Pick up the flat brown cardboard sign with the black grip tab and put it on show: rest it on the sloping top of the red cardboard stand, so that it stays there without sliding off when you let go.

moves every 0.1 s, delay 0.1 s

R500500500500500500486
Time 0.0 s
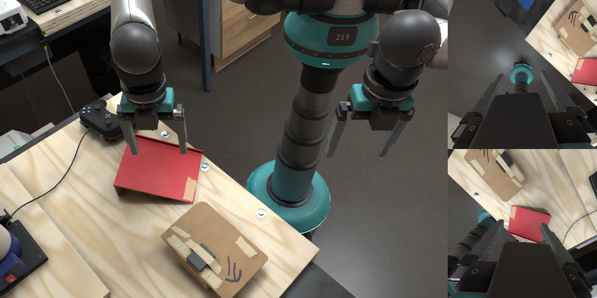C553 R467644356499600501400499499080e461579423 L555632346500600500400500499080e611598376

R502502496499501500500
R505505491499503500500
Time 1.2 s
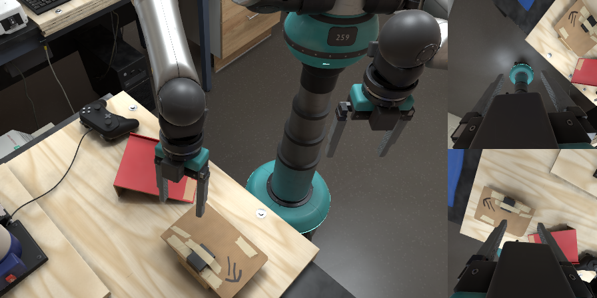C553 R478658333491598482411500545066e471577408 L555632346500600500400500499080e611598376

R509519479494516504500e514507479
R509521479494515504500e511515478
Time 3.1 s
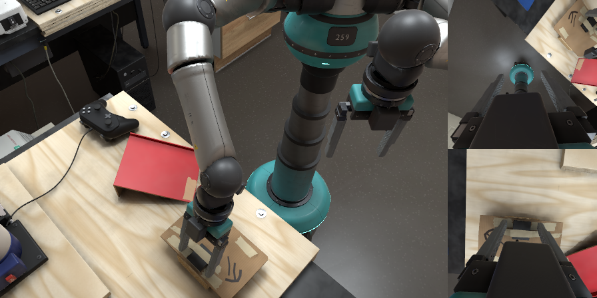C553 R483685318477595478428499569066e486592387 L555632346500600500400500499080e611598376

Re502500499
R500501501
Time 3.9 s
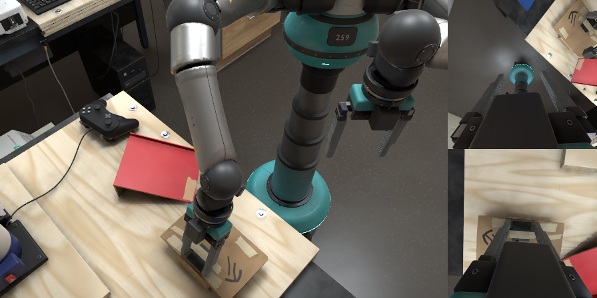C553 R483686318477595477428499569042e486592387 L555632346500600500400500499080e611598376

R500500500500500500460
R500500500500500500490
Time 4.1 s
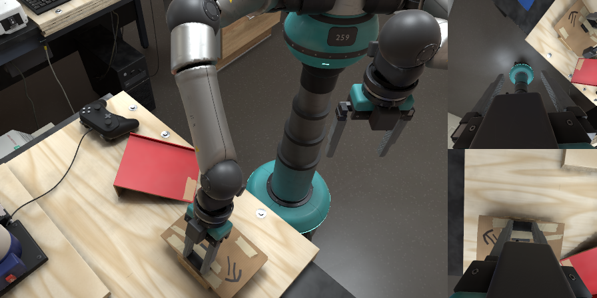C553 R483686318477595477428499569039e486592387 L555632346500600500400500499080e611598376

R500499500500500500490
R500495501500500500490
R499488502500499500500
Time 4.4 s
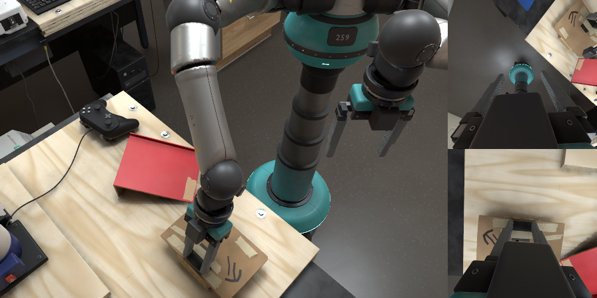C553 R483686318477595477428499569039e486592387 L555632346500600500400500499080e611598376

R495478508501496501500e486490513
R490471516502493502500
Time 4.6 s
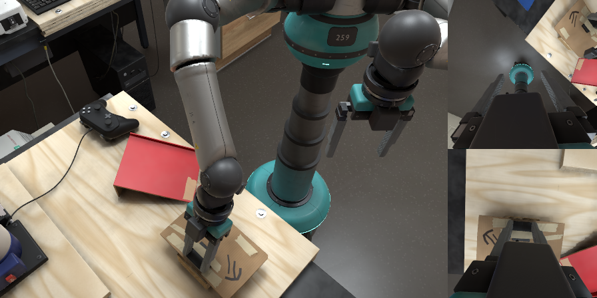C553 R483682318477595477427499568039e483589389 L555632346500600500400500499080e611598376

R482471527503489504500
R477475535503486505500
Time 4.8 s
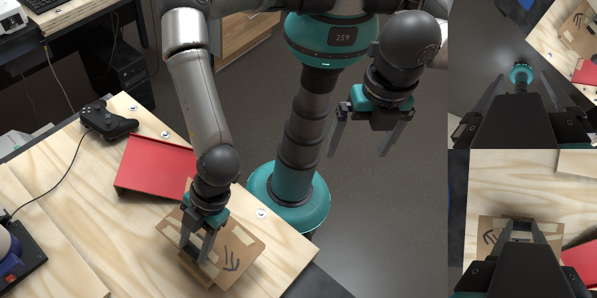C553 R480676322477594477423497563039e478584395 L555632346500600500400500499080e611598376

R475482539504484506500
R475489539504484507500
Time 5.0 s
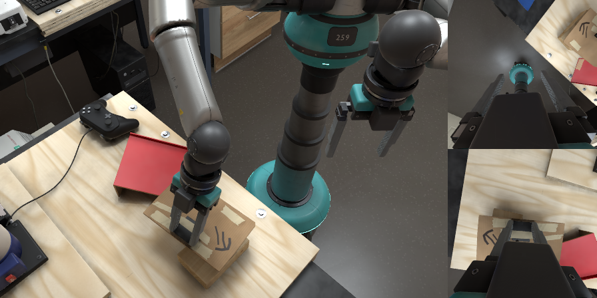C553 R476672328476594476418493557039e475582400 L555632346500600500400500499080e611598376

R474495539503484507500
R474498539503483507500
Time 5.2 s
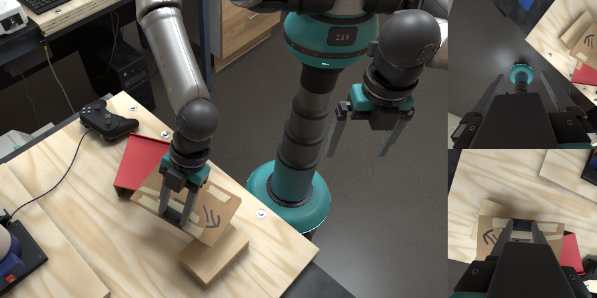C553 R470669339474593475411486543039e466581413 L555632346500600500400500499080e611598376

R474503540503484507500
R474507539502485507500
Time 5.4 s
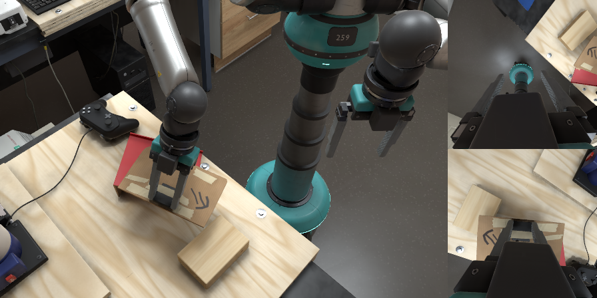C553 R466668345473593474408483534039e463581418 L555632346500600500400500499080e611598376

R476513536501487506500e480519544
R479519533501489505500e489509535
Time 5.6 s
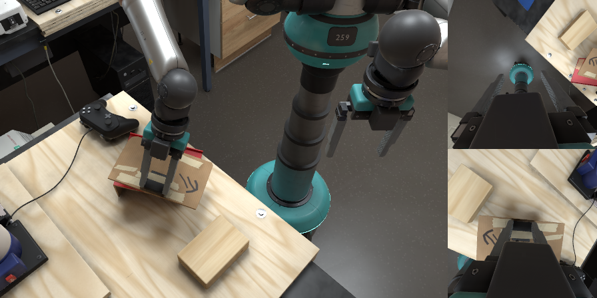C553 R460670353472592471405478523039e457585428 L555632346500600500400500499080e611598376

R485521525501493504500e496502520
R490521516501496502500
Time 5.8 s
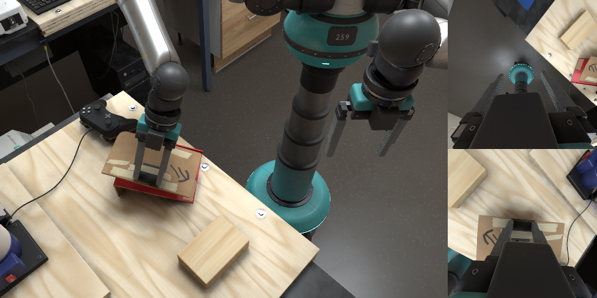C553 R455675362471591469404474513039e454588438 L555632346500600500400500499080e611598376

R494517508
R497512504
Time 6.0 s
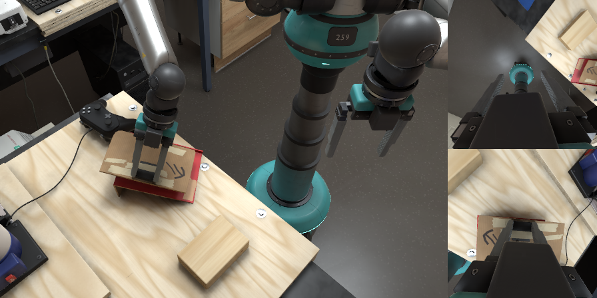C553 R454678364471590468404473511039e454589438 L555632346500600500400500499080e611598376

R499506502
R500502500
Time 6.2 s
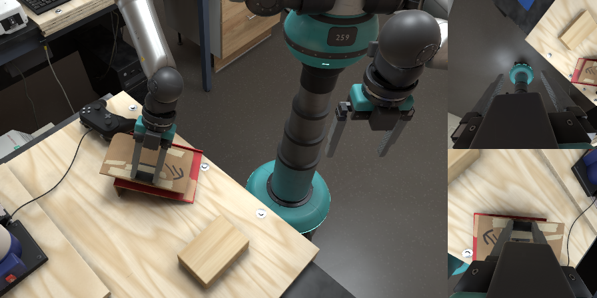C553 R453681365471590469404473510039e453590438 L555632346500600500400500499080e611598376

hold
hold
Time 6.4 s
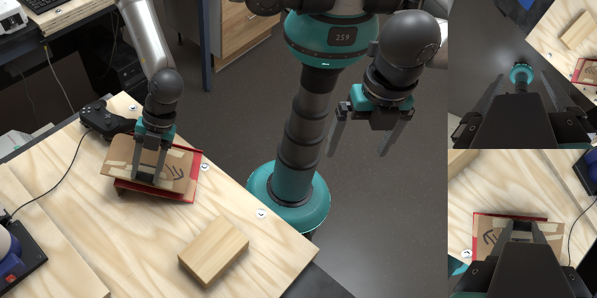C553 R453681365471590469404473510039e453590438 L555632346500600500400500499080e611598376

hold
R500501500
R500503500499499501500
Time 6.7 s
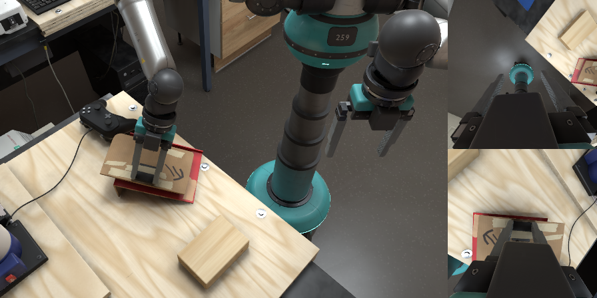C553 R453682365471590469404473510039e453591438 L555632346500600500400500499080e611598376

R500505500
R501505500499499500500
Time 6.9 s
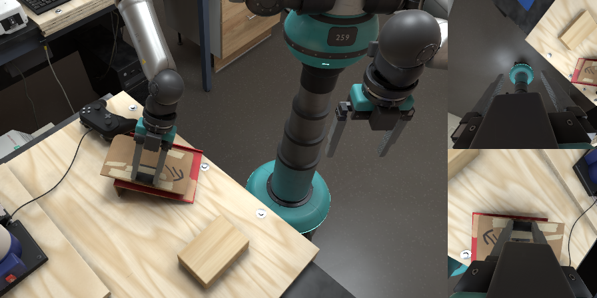C553 R453683365471590468404472510039e453591438 L555632346500600500400500499080e611598376

R501505500499499500500
R501505500
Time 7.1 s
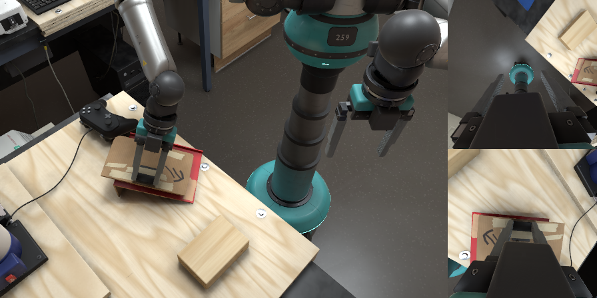C553 R453684365471590467404473509039e453592438 L555632346500600500400500499080e611598376

R500505500500499500500
R499504499
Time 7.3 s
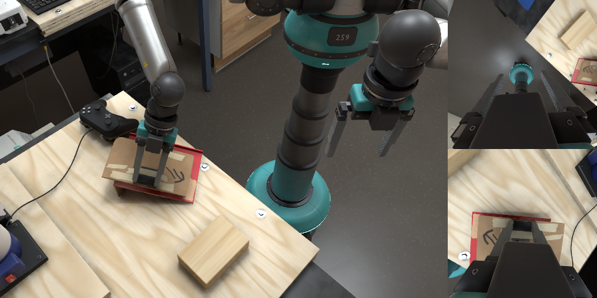C553 R454685365471590466404473509039e453593438 L555632346500600500400500499080e611598376

R500504500
R500504500
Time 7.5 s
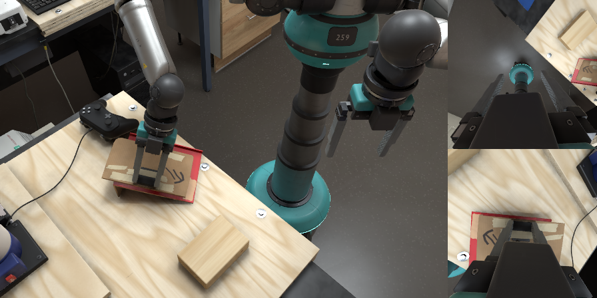C553 R453685365471590467404473508039e452594438 L555632346500600500400500499080e611598376

R500504500
R500499500
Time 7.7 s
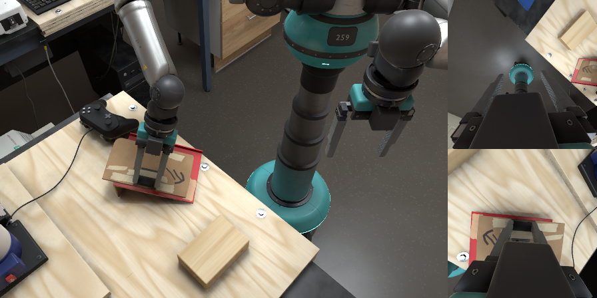C553 R453686365472590467404473508039e452594438 L555632346500600500400500499080e611598376

R500497500
hold
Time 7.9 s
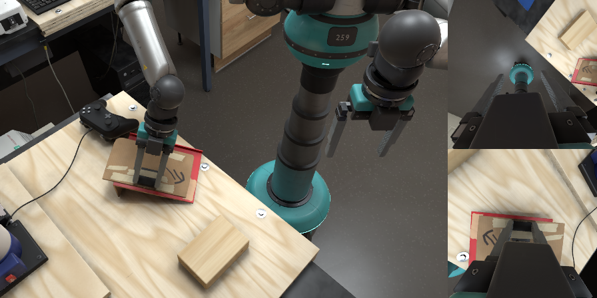C553 R453686365471590467404473508039e452594438 L555632346500600500400500499080e611598376

hold
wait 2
R500500500500500500527
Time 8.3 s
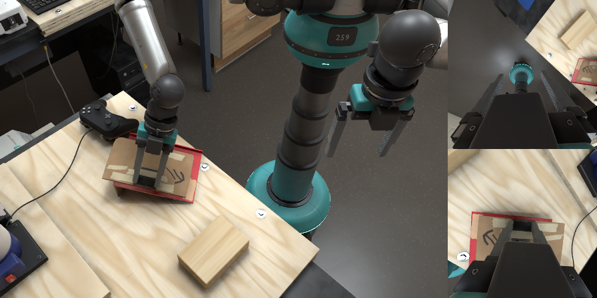C553 R454685365471590466404473508039e452594438 L555632346500600500400500499080e611598376

hold
hold
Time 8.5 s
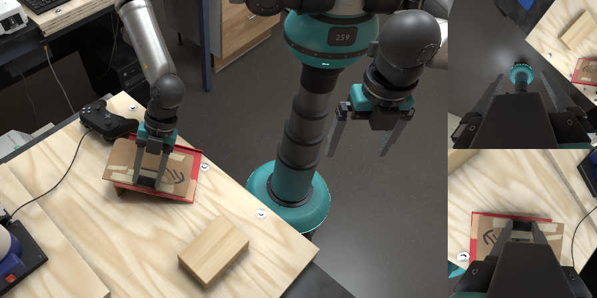C553 R454685365471590466404473508050e452594438 L555632346500600500400500499080e611598376

hold
hold
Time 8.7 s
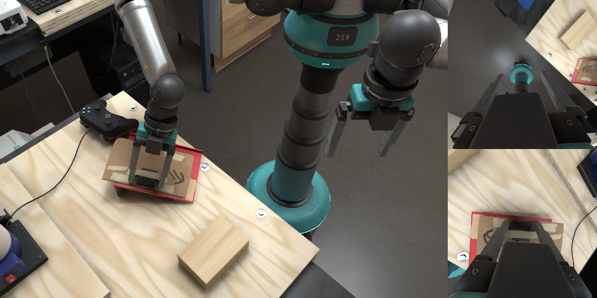C553 R454685365471590466404473508063e452594438 L555632346500600500400500499080e611598376

hold
R500498501
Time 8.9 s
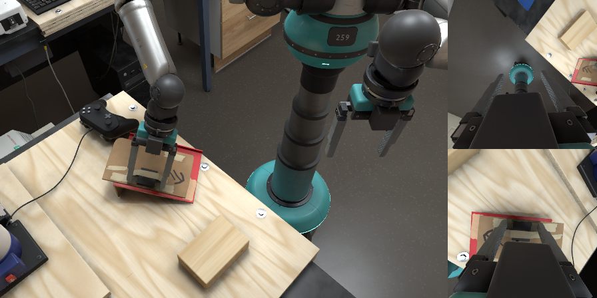C553 R454685365471590466404473508066e452594438 L555632346500600500400500499080e611598376

R501494502
R504486504
